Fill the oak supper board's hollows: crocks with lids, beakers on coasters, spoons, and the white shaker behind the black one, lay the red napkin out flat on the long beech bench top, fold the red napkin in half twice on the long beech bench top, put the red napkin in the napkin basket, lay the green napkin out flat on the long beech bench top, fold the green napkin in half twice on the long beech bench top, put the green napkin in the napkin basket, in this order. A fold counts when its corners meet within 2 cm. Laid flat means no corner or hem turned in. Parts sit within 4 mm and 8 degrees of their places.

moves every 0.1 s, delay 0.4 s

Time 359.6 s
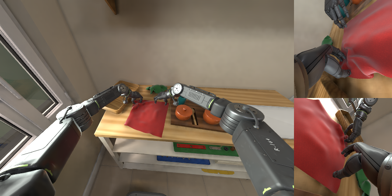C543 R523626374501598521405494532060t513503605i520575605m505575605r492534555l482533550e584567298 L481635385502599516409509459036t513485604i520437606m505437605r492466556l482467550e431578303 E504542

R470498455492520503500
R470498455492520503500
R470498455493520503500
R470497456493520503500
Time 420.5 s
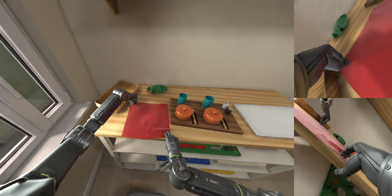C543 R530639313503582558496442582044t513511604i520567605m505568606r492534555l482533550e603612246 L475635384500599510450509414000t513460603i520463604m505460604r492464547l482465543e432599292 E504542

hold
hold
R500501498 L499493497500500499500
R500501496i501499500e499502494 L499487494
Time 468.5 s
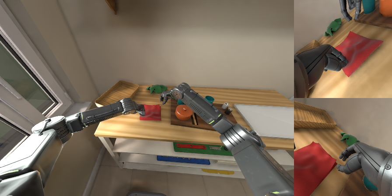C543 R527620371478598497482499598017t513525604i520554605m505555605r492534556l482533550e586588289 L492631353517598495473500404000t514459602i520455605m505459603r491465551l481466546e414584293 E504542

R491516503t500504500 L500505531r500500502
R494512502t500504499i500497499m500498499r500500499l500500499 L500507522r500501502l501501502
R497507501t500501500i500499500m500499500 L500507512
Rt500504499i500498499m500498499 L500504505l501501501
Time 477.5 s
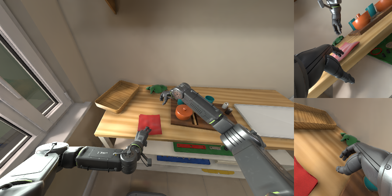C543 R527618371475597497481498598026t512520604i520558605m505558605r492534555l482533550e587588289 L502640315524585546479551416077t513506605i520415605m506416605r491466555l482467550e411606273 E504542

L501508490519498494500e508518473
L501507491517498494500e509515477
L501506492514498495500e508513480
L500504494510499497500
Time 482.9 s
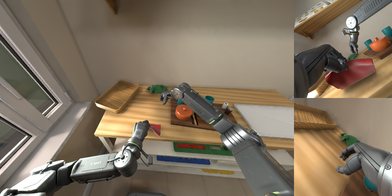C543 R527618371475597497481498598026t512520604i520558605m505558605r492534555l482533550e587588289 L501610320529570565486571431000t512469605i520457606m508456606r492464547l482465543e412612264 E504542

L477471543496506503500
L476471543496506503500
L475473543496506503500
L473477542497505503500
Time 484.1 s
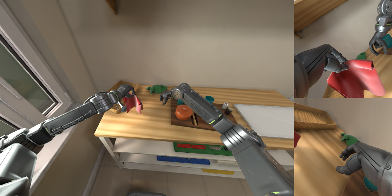C543 R527619371475597497481498598026t512520604i520558605m505558605r492534555l482533550e588588289 L478589359531580552466560428000t512469605i520457606m508456606r492464547l482465543e395581277 E504542

L469495546500503502500
L468495546500503502500
L468495545501503503500
L468494545501503503500
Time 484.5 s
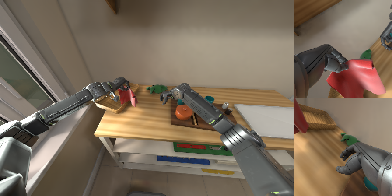C543 R527619371475597497481498598026t512520604i520558605m505558605r492534555l482533550e588588289 L468588373532581549462559429000t512469605i520457606m508456606r492464547l482465543e394574280 E504542

L472495540501503502500
L478496532
L486497521501502501500
L493499511
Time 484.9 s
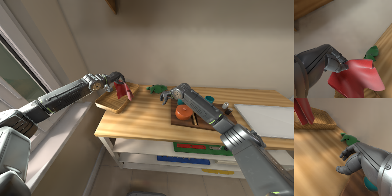C543 R527619370475597497481498598026t512520604i520558605m505558605r492534555l482533550e588588289 L458587388532582548457558430000t512469605i520457606m508456606r492464547l482465543e397565286 E504542

hold
hold
hold
hold
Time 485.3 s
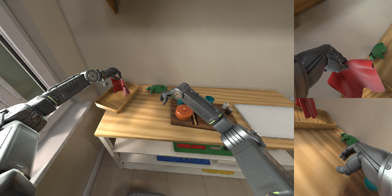C543 R527619370475597497481498598026t512520604i520558605m505558605r492534555l482533550e588588288 L452586396532582548455558432000t512469605i520457606m508456606r492464547l482465543e401566290 E504542

hold
hold
hold
L502498498
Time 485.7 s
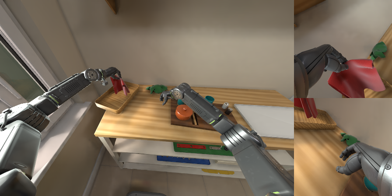C543 R527619370475597497481498598026t512520604i520558605m505558605r492534555l482533550e588588289 L451586397532582548455558432000t512469605i520457606m508456606r492464547l482465543e402566290 E504542

hold
hold
hold
hold
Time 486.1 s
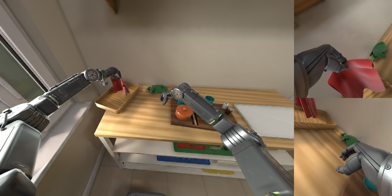C543 R527619370475597497481498598026t512520604i520558605m505558605r492534555l482533550e588588289 L451587397532582548455558432000t512469605i520457606m508456606r492464547l482465543e402566290 E504542

hold
hold
hold
B501500500
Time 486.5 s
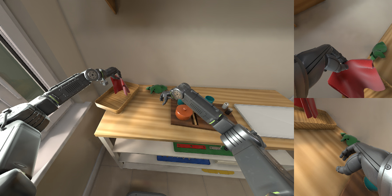C543 R527619370475597497481498598026t512520604i520558605m505558605r492534555l482533550e588588289 L451586397532582548455558432000t512469605i520457606m508456606r492464547l482465543e402566290 E504542

B508500500
B519500500
L501501502499500500500 B530500500
L501503504 B539500500
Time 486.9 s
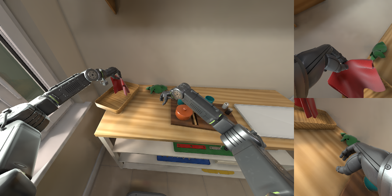C543 R527618370475597497481498598026t512520604i520558605m505558605r492534555l482533550e588588289 L451586397532582548455558432000t512469605i520457606m508456606r492464547l482465543e402566290 E504542

B544500500
B544500499
B539500499
B531500500
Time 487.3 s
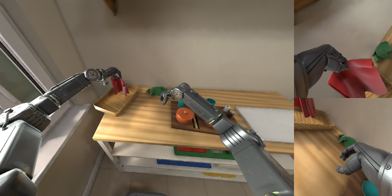C543 R527619371475597497481498598026t512520604i520558605m505558605r492534555l482533550e587588290 L451586398532582548455557432000t512469605i520457606m508456606r492464547l482465543e402567292 E504542

B520500500
hold
hold
hold
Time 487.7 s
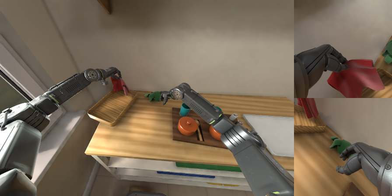C544 R527619370475597497481498598026t512520604i520558605m505558605r492534555l482533550e588588287 L451587396532582547455557431000t512469605i520457606m508456606r492464547l482465543e401566289 E504542

hold
hold
hold
hold
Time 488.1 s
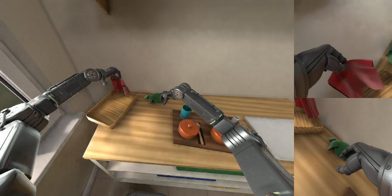C543 R527618370475597497481498598026t512520604i520558605m505558605r492534555l482533550e588588289 L451586397532582548455557432000t512469605i520457606m508456606r492464547l482465543e401566291 E504542

hold
hold
hold
hold
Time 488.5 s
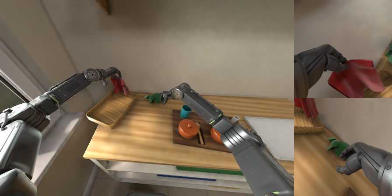C543 R527619370475597497481498598026t512520604i520558605m505558605r492534555l482533550e588588288 L451587397532582547455557431000t512469605i520457606m508456606r492464547l482465543e402566290 E504542

hold
hold
hold
hold
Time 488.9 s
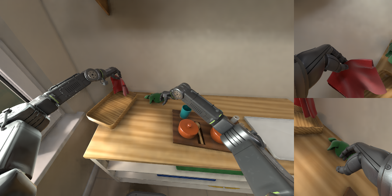C543 R527619370475597497481498598026t512520604i520558605m505558605r492534555l482533550e588588289 L451586397532582547455557431000t512469605i520457606m508456606r492464547l482465543e402566290 E504542

hold
hold
hold
hold
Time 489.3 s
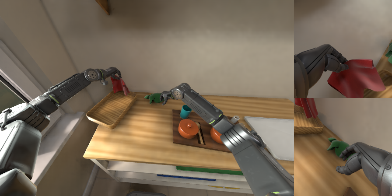C543 R527618370475597497481498598026t512520604i520558605m505558605r492534555l482533550e588588289 L451586397532582547455557431000t512469605i520457606m508456606r492464547l482465543e402566290 E504542

hold
hold
hold
hold
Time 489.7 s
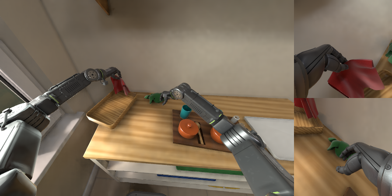C543 R527619370475597497481498598026t512520604i520558605m505558605r492534555l482533550e588588289 L451586397532582547455557431000t512469605i520457606m508456606r492464547l482465543e402566290 E504542

hold
hold
hold
hold
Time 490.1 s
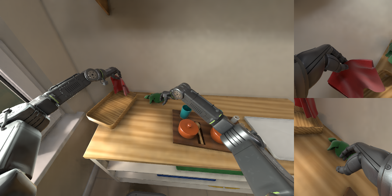C543 R527619370475597497481498598026t512520604i520558605m505558605r492534555l482533550e588588289 L451586397532582547455557431000t512469605i520457606m508456606r492464547l482465543e402566290 E504542

hold
hold
hold
hold
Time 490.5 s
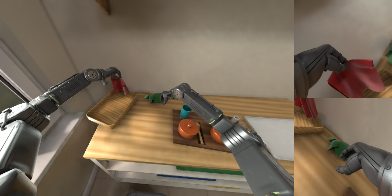C543 R527619370475597497481498598026t512520604i520558605m505558605r492534555l482533550e588588289 L451586397532582547455557431000t512469605i520457606m508456606r492464547l482465543e402566290 E504542

hold
hold
hold
hold
hold
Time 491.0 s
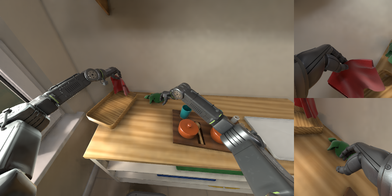C543 R527619370475597497481498598026t512520604i520558605m505558605r492534555l482533550e588588289 L451586397532582547455557431000t512469605i520457606m508456606r492464547l482465543e402566290 E504542

hold
L503502499
L506506500
L510512502501499500500
L514517503
L516522503502499499500
L515524500503499499500
L508525494504499498500
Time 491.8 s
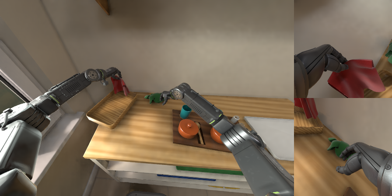C543 R527618370475597497481498598026t512520604i520558605m505558605r492534555l482533550e588588289 L452588397532582547455557432000t512469605i520457606m508456606r492464547l482465543e403567291 E504542

L499524487506499497500
L492523481507500495500
L488522477508500495500
L487520476508500494500
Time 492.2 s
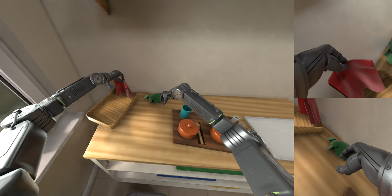C543 R527619370475597497481498598026t512520604i520558605m505558605r492534555l482533550e588588289 L456595398532581549456559432000t512469605i520457606m508456606r492464547l482465543e405571292 E504542

L486518476508500495500
L485519476508500495500
L484519476508500495500
L483521477507500495500
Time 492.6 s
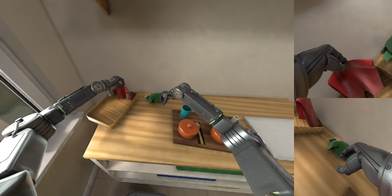C543 R527618370475597497481498598026t512520604i520558605m505558605r492534555l482533550e588588289 L455602393536575555459566437000t512469605i520457606m508456606r492464547l482465543e401581285 E504542

L483521477507500495500
L484521478506500496500
L486519480506500496500
L489516484
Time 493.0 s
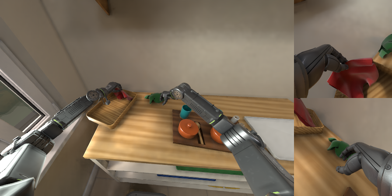C543 R527619370475597497481498598026t512520604i520558605m505558605r492534555l482533550e588588289 L450608386539568561463573443000t512469605i520457606m508456606r492464547l482465543e401594275 E504542

L491512488504499498500
L495508492
hold
hold
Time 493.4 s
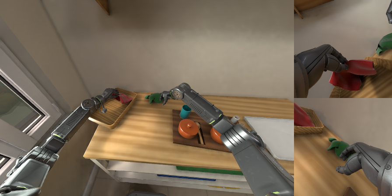C543 R527618371475597497481498598026t512520604i520558605m505558605r492534555l482533550e588588289 L445614380543563565466578448000t512469605i520457606m508456606r492464547l482465543e405605267 E504542

hold
hold
L500494498497500501500
L500489497494500502500
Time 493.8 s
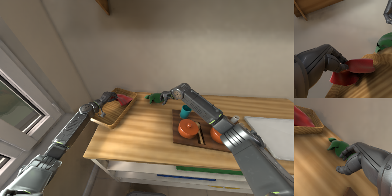C543 R527619371475597497481498598026t512520604i520558605m505558605r492534555l482533550e588588289 L444617378543560567467580449000t512469605i520457606m508456606r492464547l482465543e406607264 E504542

L499479496490499504500e461453510
L498473495486498505500e452430515
L497473493485497506500
L494477492486497505500
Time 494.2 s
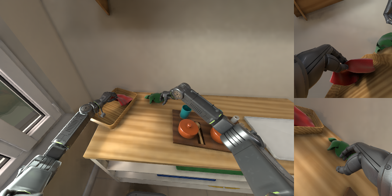C543 R527619371475597497481498598026t512520604i520558605m505558605r492534555l482533550e588588289 L444616378542562566467578448000t512469605i520457606m508456606r492464547l482465543e404605265 E504542

L495479491487497505500
L493481491488498504500
L493483490488498503500e493421515
Re498501501 L488484489487497503500e498427510
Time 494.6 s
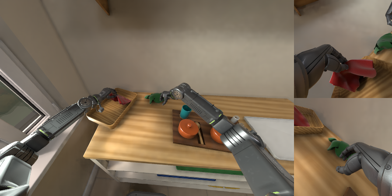C543 R527619371475597497481498598026t512520604i520558605m505558605r492534555l482533550e588588289 L444609377538573557464568436000t512469605i520457606m508456606r492464547l482465543e390583269 E504542

L488483489487497503500e501437506
L487481488485497504500
L489478486483497505500
L490477484480497506500
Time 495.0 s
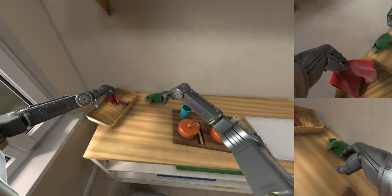C543 R527618371475597497481498598026t512520604i520558605m505558605r492534555l482533550e588588289 L443603374534581548463559428000t512469605i520457606m508456606r492464547l482465543e386558274 E504542

L490479483478497506500e501472494
L490483481478498507500e499487493
L490488481478498507500e498497495
L492491482481499506500e499499497
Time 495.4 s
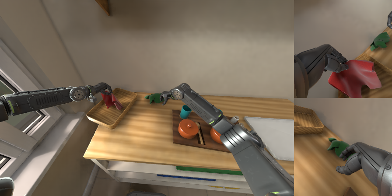C543 R527619370475597497481498598026t512520604i520558605m505558605r492534555l482533550e588588289 L439598370530589535464544418000t512469605i520458606m508456606r492464547l482465543e387542274 E504542

L494493485484499505500
L496496488489499504500
hold
L500498496
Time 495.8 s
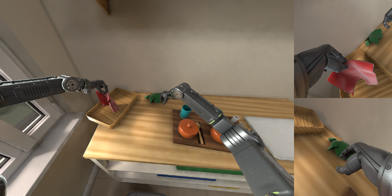C543 R527618371475597497481498598026t512520604i520558605m505558605r492534555l482533550e588588289 L435594364524596514464522409000t512469605i520458606m508456606r492464547l482465543e386538271 E504542

hold
hold
hold
hold
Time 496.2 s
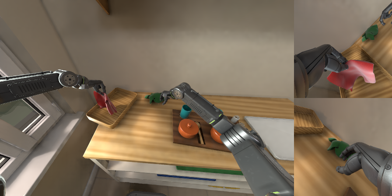C543 R527618371475597497481498598026t512520604i520558605m505558605r492534555l482533550e588588289 L434593361521598505464512408000t512469605i520458606m508456606r492464547l482465543e386537271 E504542

hold
hold
hold
hold
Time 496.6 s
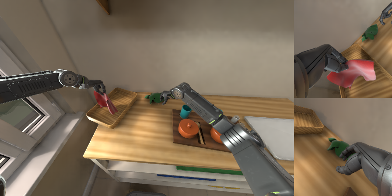C543 R527618371475597497481498598026t512520604i520558605m505558605r492534555l482533550e588588289 L434593361521598505464512407000t512469605i520458606m508456606r492464547l482465543e386537271 E504542

hold
hold
hold
hold
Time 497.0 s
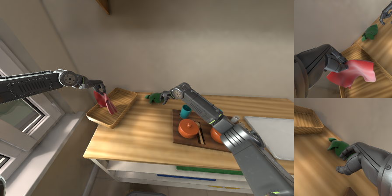C543 R527618371475597497481498598026t512520604i520558605m505558605r492534555l482533550e588588289 L434593361521598505464512408000t512469605i520458606m508456606r492464547l482465543e386537271 E504542

hold
L502502500e501505505
L504505503499501500500e503508508
L507511506e506510513
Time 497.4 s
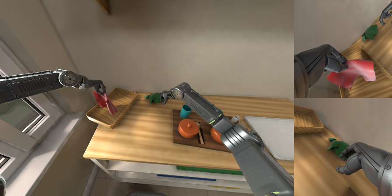C543 R527618371475597497481498598026t512520604i520558605m505558605r492534555l482533550e588588289 L434593361521598505464512408000t512469605i520458606m508456606r492464547l482465543e386537271 E504542

L511515510499501501500e509512517
L513516515499500501500e512512521
L514516518499500501500
L514515521499500501500
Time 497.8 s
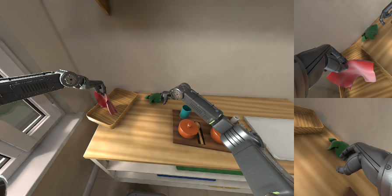C543 R527618371475597497481498598026t512520604i520558605m505558605r492534555l482533550e588588289 L435595362521598504463511408000t512469605i520458606m508456606r492464547l482465543e387539272 E504542

L513515522499500501500
L513515523
L512517522499500501500
L511519521
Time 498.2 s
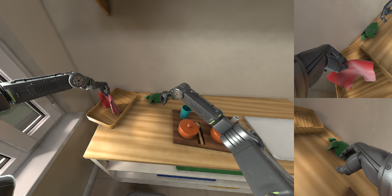C543 R527619371475597497481498598026t512520604i520558605m505558605r492534555l482533550e588588289 L438600367520598502463509408000t512469605i520458606m508456606r492464547l482465543e390543279 E504542

L510521520499500501500
L509522519
L509523518499500501500
L508524517
